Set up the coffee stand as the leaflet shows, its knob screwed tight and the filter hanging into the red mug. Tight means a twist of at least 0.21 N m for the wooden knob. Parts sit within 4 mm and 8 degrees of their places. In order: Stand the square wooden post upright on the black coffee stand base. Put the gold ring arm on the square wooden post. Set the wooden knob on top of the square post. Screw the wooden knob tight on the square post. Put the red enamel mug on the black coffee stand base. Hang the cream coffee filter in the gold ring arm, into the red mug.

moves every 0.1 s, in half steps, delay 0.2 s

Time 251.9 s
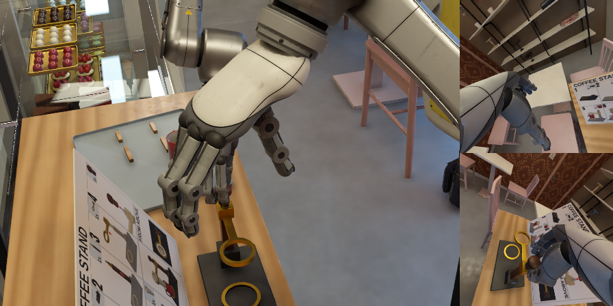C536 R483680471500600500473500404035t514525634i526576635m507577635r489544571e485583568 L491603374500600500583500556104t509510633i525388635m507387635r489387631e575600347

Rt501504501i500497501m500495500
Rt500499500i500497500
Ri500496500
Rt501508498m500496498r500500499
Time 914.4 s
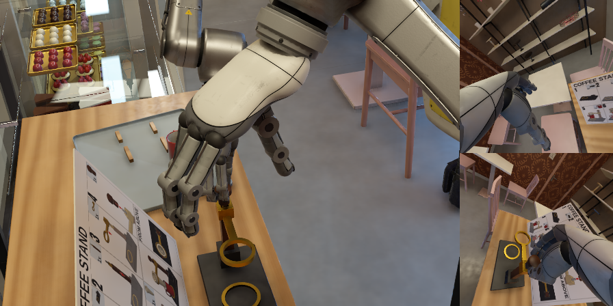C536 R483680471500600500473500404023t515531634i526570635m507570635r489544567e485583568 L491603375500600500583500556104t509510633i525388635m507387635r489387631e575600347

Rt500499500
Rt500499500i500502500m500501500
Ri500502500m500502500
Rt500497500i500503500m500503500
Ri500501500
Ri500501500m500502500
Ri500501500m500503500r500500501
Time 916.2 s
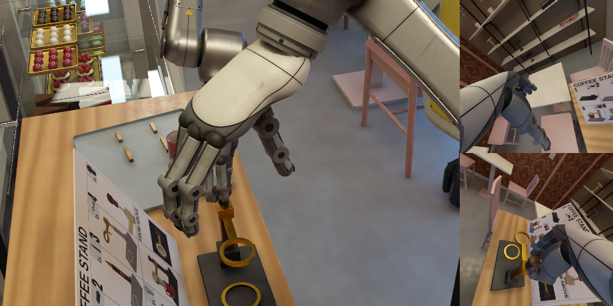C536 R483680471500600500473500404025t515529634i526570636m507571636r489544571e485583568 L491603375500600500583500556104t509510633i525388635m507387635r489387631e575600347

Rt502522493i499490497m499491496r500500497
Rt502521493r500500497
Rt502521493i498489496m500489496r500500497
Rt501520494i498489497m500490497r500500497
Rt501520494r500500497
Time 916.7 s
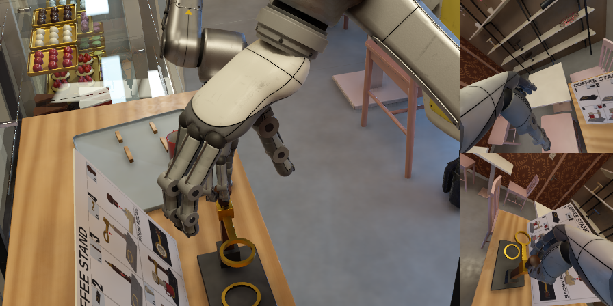C536 R483680471500600500473500404021t516532633i526569635m506569634r489544567e485583568 L491603375500600500583500556104t509510633i525388635m507387635r489387631e575600347

Rt501519494i499490497m500491497r500501497
Rt501510497i499495498m500496498r500500499
Rt500501500i500500499m500500499r500500502
Rt500499500i500501500m500501500
Ri500501500m500501500
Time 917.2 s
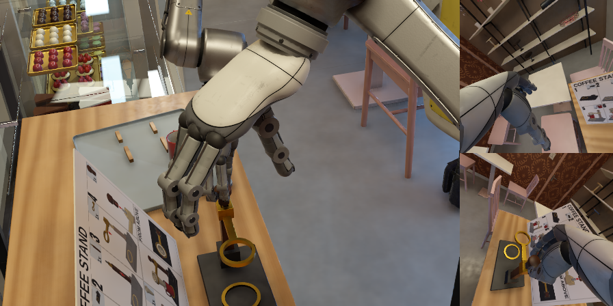C536 R483680471500600500473500404022t515531634i526569635m506569635r489544564e485583568 L491603375500600500583500556104t509510633i525388635m507387635r489387631e575600347

Ri500501500m500501500
Rt500500499i500501500m500501500
Rt499496500i500505500m500505500
Rt499495500m500505500r500499503
Ri500504500r500499504
Rt500498500i500502500r500500504
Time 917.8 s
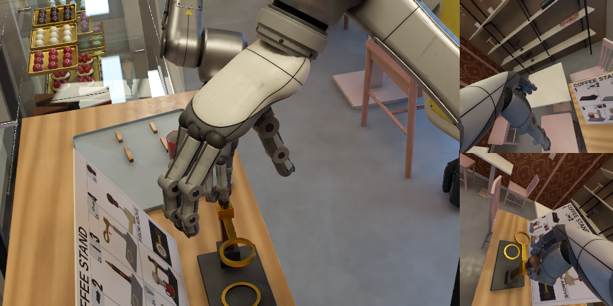C536 R483680471500600500473500404030t515527634i526573635m506574635r489544566e485583568 L491603374500600500583500556104t509510633i525388635m507387635r489387631e575600347

hold
hold
Rr500500501
hold
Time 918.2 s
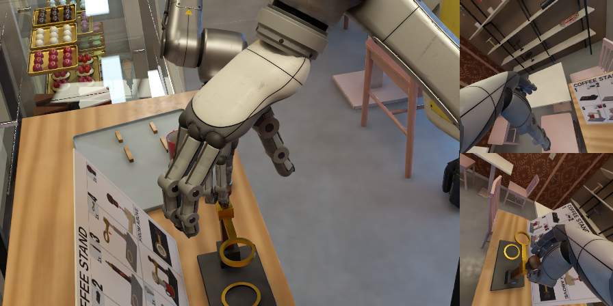C536 R483680471500600500473500404036t514524634i526576635m506576635r489544571e485583568 L491603375500600500583500556104t509510633i525388635m507387635r489387631e575600347

Rt500503500i500498500m500498500
Rt501504500i500496500m500496500
hold
Rt500503500i500496500m500496500
Rt500503500i500496500m500496500
hold
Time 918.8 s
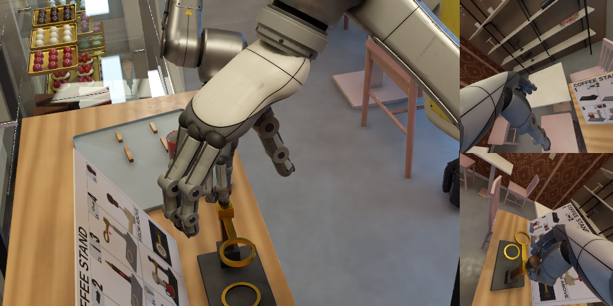C536 R483680471500600500473500404028t515528634i526572635m506572635r489544571e485583568 L491603374500600500583500556104t509510633i525388635m507387635r489387631e575600347

Rt500499500i500501500m500501500
Rt500508498i499498499m500497499r500500499
Rt501517495i498493498m500493497r500500497
Rt502523493i498490497m500490496
Rt502521493m500490496r500500497
Rt501521493i499490497m500490496r500500497
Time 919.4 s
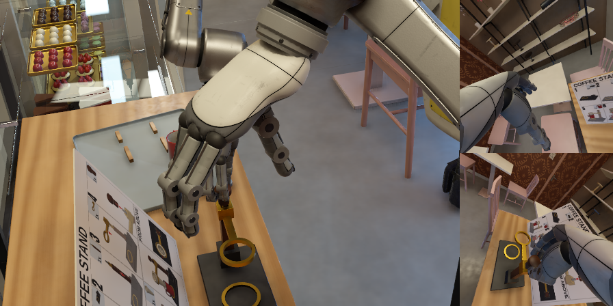C536 R483680471500600500473500404022t516532633i525569635m506570634r489544568e485583568 L491603375500600500583500556104t509510633i525388635m507387635r489387631e575600347

Rt501521493m500489496r500500497
Rt501521494r500500497
Rt501521493r500501497
Rt501511497i499495499m500495498r500500499
Rt500500499i500501500m499500500r500500502
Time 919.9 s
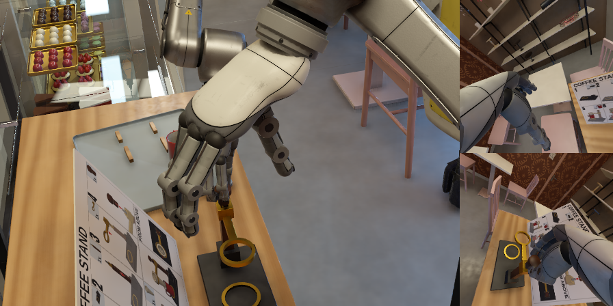C536 R483680471500600500473500404022t516532633i526569635m507569635r489544565e485583568 L491603375500600500583500556104t509510633i525388635m507387635r489387631e575600347

Rt500499500m500501500
Ri500501500
Rt500501500i500501500m500501500
Rt500500499i500502500m500502500
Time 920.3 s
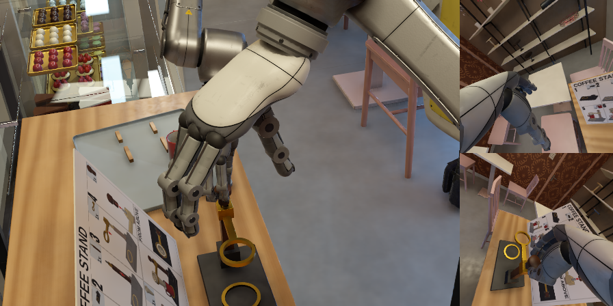C536 R483680471500600500473500404026t515529634i526571635m507571635r489544566e485583568 L491603374500600500583500556104t509510633i525388635m507387635r489387631e575600347

Rt500497500i500504500m500504500
Ri500503500
hold
Ri500502500m500502500r500500502
Rt500499500r500500504
hold
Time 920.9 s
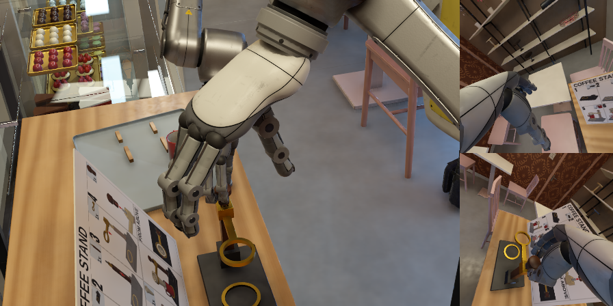C536 R483680471500600500473500404032t515526633i526574635m507575635r489544566e485583568 L491603374500600500583500556104t509510633i525388635m507387635r489387631e575600347

Rt500499501i500501501r500500503
hold
Rt500502500i500498500m500497500
Rt501505500i500494500m500496500
Rt501505500
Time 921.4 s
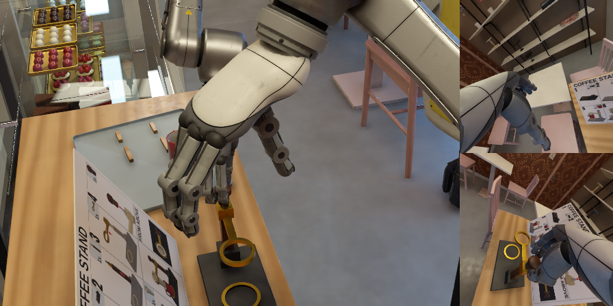C536 R483680471500600500473500404034t514526634i526576636m507576635r489544571e485583568 L491603375500600500583500556104t509510633i525388635m507387635r489387631e575600347

Ri500495500m500496500
Rt500500499i500499500m500501500
Rt500507498i499497499m500498499r500500499
Rt501516496i499493498m500494498r500500497
Rt502520495i498491497m500492497
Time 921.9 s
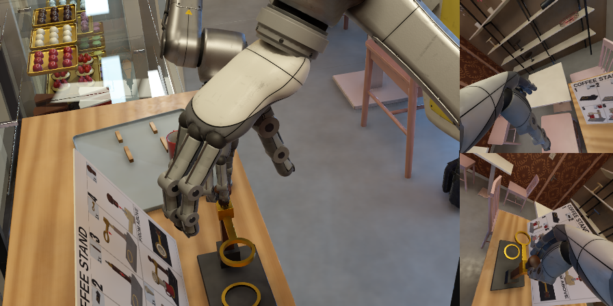C536 R483680471500600500473500404026t515529634i526570635m507572635r489544571e485583568 L491603375500600500583500556104t509510633i525388635m507387635r489387631e575600347

Rt501518494i499491497r500500497
Rt501515496m500493498r500500497
Rt501515496i499491498r500500497
Rt501515496r500500497
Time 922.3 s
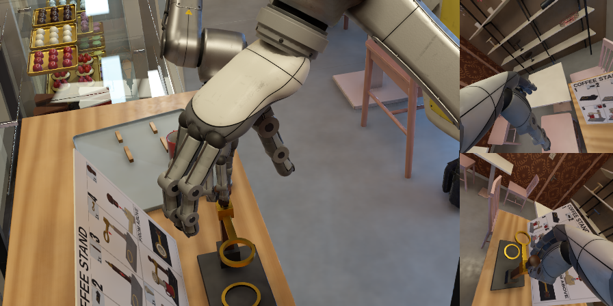C536 R483680471500600500473500404022t516532633i526569635m507570634r489544567e485583568 L491603375500600500583500556104t509510633i525388635m507387635r489387631e575600347

Rt501515496i499492498r500501497
Rt500508498i499496499m500497499r500500499
Rt500501500i500500499m500501500r500500502
Rt500499500i500501500
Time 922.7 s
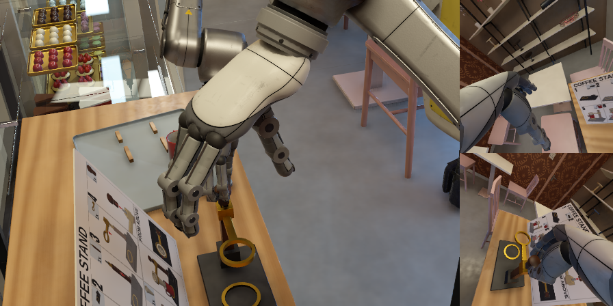C536 R483680471500600500473500404022t515531634i526569635m507570635r489544563e485583568 L491603374500600500583500556104t509510633i525388635m507387635r489387631e575600347

Ri500501500m500501500
Ri500501500m500501500
Rt500499500i500501500m500501500
Rt499496500i500504500m500504500
hold
Ri500504500
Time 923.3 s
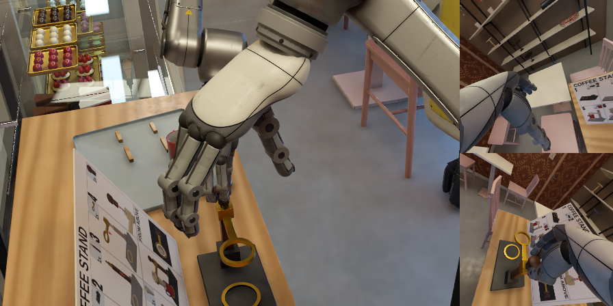C536 R483680471500600500473500404027t515529634i526571635m507572635r489544566e485583568 L491603374500600500583500556104t509510633i525388635m507387635r489387631e575600347

Rr500499503
Ri500502500m500501500r500499504
Rr500500504
hold
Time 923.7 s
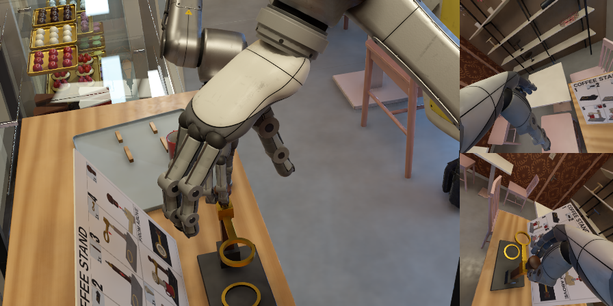C536 R483680471500600500473500404034t514525634i526576635m507576635r489543568e485583568 L491603374500600500583500556104t509510633i525388635m507387635r489387631e575600347

Rr500500502
Rt500503500i500497500m500497500
Rt501504500i500495500m500496500
Rt501504500
Rt501504500i500495500m500496500
Rm500496500
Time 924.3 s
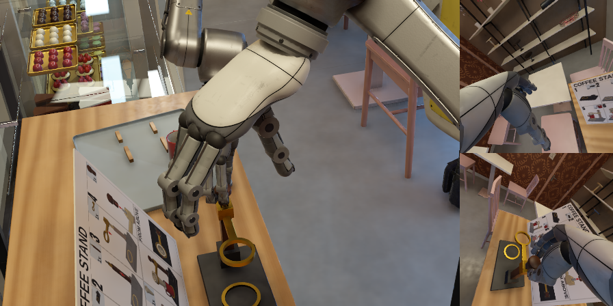C536 R483680471500600500473500404029t515528634i526573635m507573635r489543571e485583568 L491603374500600500583500556104t509510633i525388635m507387635r489387631e575600347

Rt500501500i499499500m499500500
Rt501510498i499496499m500497499r500500498
Rt502519494i498492497m500493497r500500497
Rt502519494m500492497r500500497
Rt501514496i499494498m499494498r500500497
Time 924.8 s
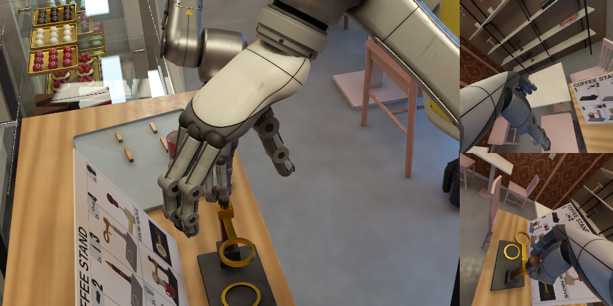C536 R483680471500600500473500404024t515531634i525569635m507571635r489543570e485583568 L491603375500600500583500556104t509510633i525388635m507387635r489387631e575600347

Rt501515496i499492498m499492498r500500497
Rt501515496r500500497
Rt501515496r500500497
Rt501515496m500494497r500501497
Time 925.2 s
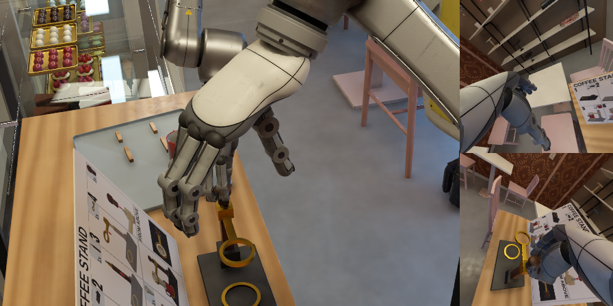C536 R483680471500600500473500404022t515532634i525569635m506570635r489543566e485583568 L491603375500600500583500556104t509510633i525388635m507387635r489387631e575600347

Rt500514496i499493498r500501497
Rt500507498i500497499m500497499r500500499
Rt500501500i499500500m500500501r500499502
Rt500499500i500501500
Rm500501500
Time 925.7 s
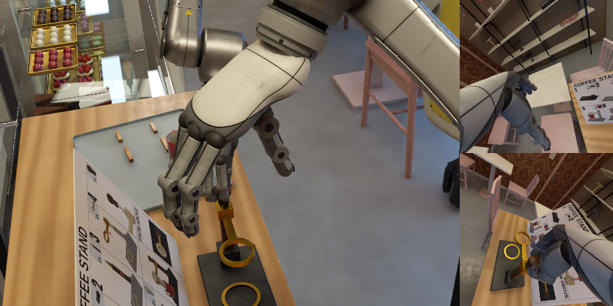C536 R483680471500600500473500404024t515530634i525570635m506570635r489543564e485583568 L491603374500600500583500556104t509510633i525388635m507387635r489387631e575600347

Rt500499500i500501500
Ri500501500m500502500
Rt499496500i500505500m500505500
Rt499495500i500505500r500500503
Rt499497500r500500505
Ri500502500r500500505
hold
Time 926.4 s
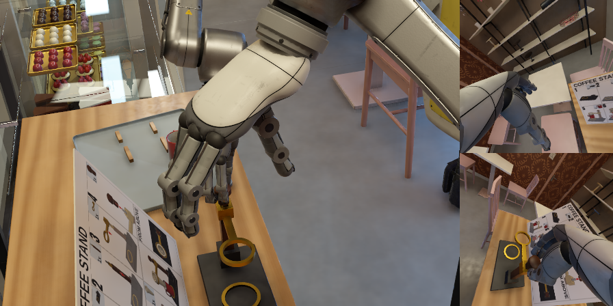C536 R483680471500600500473500404034t514525634i525575635m506576635r489543567e485583568 L491603374500600500583500556104t509510633i525388635m507387635r489387631e575600347

hold
Rr500500501
Rm501501500
Rt501504500i500497500m501497500
Rt501505500i500496500m500495500
Rt501505500i500496500m500495500
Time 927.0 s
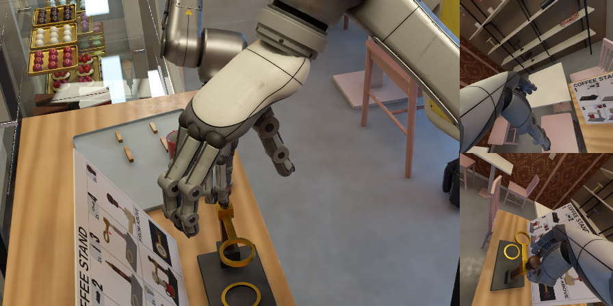C536 R483680471500600500473500404034t514525634i525576635m507576635r489543571e485583568 L491603374500600500583500556104t509510633i525388635m507387635r489387631e575600347

Rt501504500i500496500m500495500
Rt500500499i500501500m500499500
Rt501508498i500497499m500496498r500501499
Rt501516495i499494498m499493497r500500497
Rt502520494i499491498m499491496
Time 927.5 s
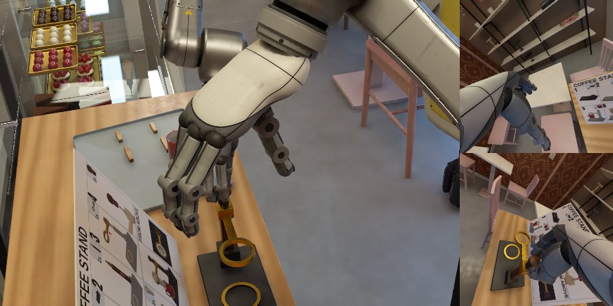C536 R483680471500600500473500404026t515530634i525572635m507571635r489543571e485583568 L491603375500600500583500556104t509510633i525388635m507387635r489387631e575600347

Rt501519494r500500497
Rt501514497i499495499m500493498r500500497
Rt501514497r500500497
Rt501514497r500500497
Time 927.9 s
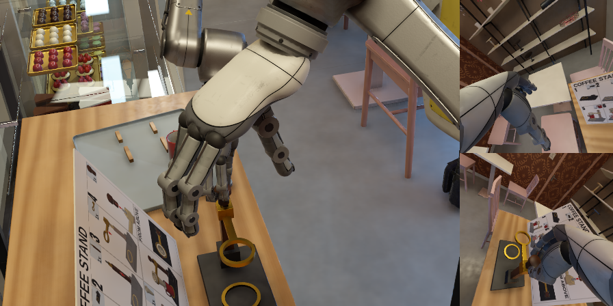C536 R483680471500600500473500404022t516532633i525570635m506570635r489543567e485583568 L491603375500600500583500556104t509510633i525388635m507387635r489387631e575600347

Rt500514496r500501497
Rt500507498i500497499m500496499r500500499
Rt500500499i500499500m500499500r500500502
Rt500499500i500501500m500501500
hold
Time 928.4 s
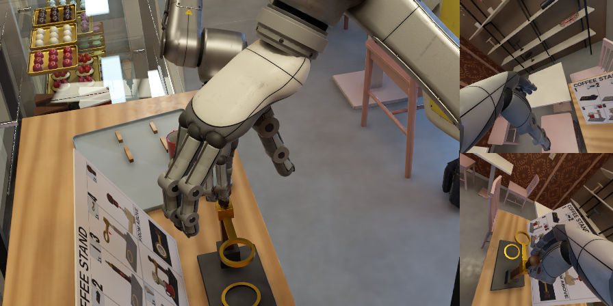C536 R483680471500600500473500404023t515531634i525570635m506570635r489544564e485583568 L491603375500600500583500556104t509510633i525388635m507387635r489387631e575600347

Rt500501500i500502500m500502500
Rt500499500i500502500
Rt499497500i500504500m500504500
Rt499496500i500503500
Rm500503500
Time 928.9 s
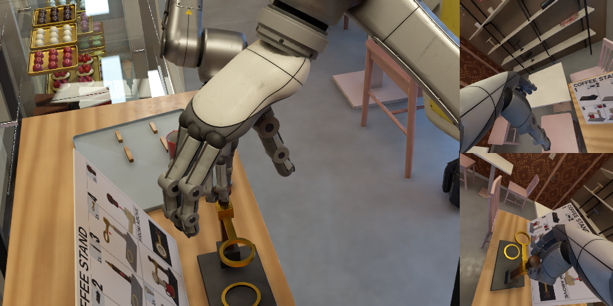C536 R483680471500600500473500404027t515529634i525572635m506572635r489544566e485583568 L491603375500600500583500556104t509510633i525388635m507387635r489387631e575600347

Ri500501500m500502500r500500503
Ri500501500r500500504
Ri500502500r500500504
hold
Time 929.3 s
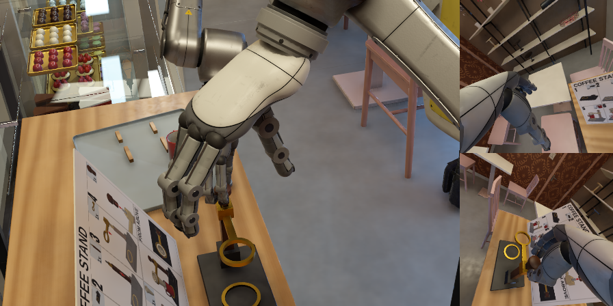C536 R483680471500600500473500404034t514525634i525575635m506576635r489544569e485583568 L491603374500600500583500556104t509510633i525388635m507387635r489387631e575600347

hold
Rt500503500i500498500m500497500r500500501
Rt501504500i500497500m500495500
Rt501504500
Rt501504500i500497500m500495500
Ri500497500
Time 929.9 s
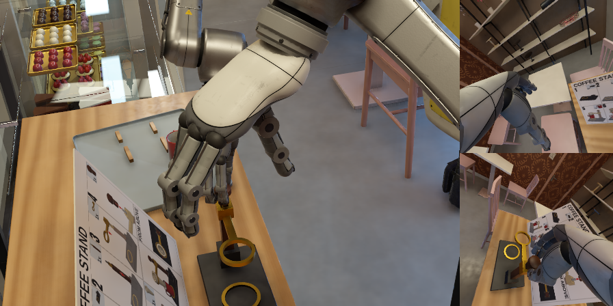C536 R483680471500600500473500404030t515528634i525574635m506573635r489544571e485583568 L491603374500600500583500556104t509510633i525388635m507387635r489387631e575600347

Rt500499500i500497500
Ri500497500m500500499
Rt500505499i500499500m500497499
Rt501515497i499496499m500493498r500500497
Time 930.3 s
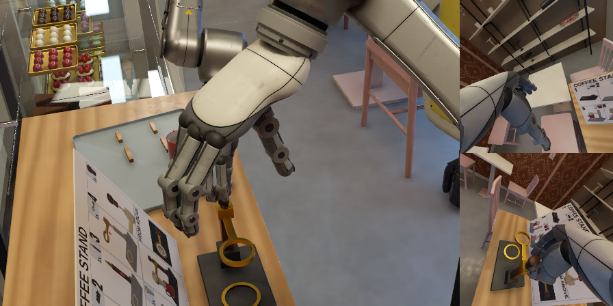C536 R483680471500600500473500404026t515528634i525570635m506570635r489544571e485583568 L491603374500600500583500556104t509510633i525388635m507387635r489387631e575600347

Rt502523493i499492497m500489496
Rt501516496i499495499m500491497r500500497
Rt500507498i500498499m500496498r499500500
Rt500499500i500501500m499500500r500500502
Rt500498500i500501500m500501500
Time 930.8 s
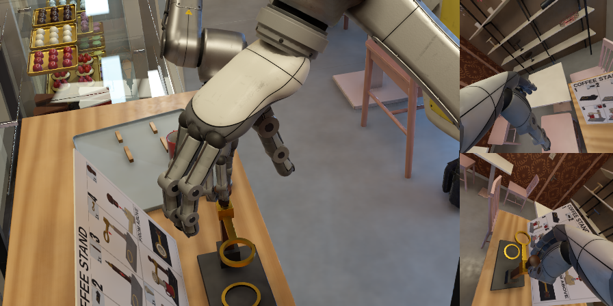C536 R483680471500600500473500404025t515530634i525570635m506570635r489544570e485583568 L491603375500600500583500556104t509510633i525388635m507387635r489387631e575600347

Ri500501500m500501500
Rt500499500i500502500m500501500
Rt500499500m500502500
Rt499496500i500504500m500504500
hold
Rt500498500m500504500
Rt500499500i500501501r500500501
Ri500501501
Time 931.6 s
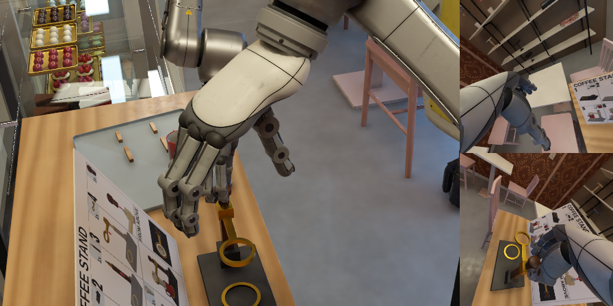C536 R483680471500600500473500404033t514525634i525575635m506575635r489544570e485583568 L491603374500600500583500556104t509510633i525388635m507387635r489387631e575600347

hold
Ri500501500m501500500
hold
Rt500503500i500496500m500496500
Rt501504500i500495500m500495500
Rt501504500i500495500m500495500
Rt501504500i500495500m500495500
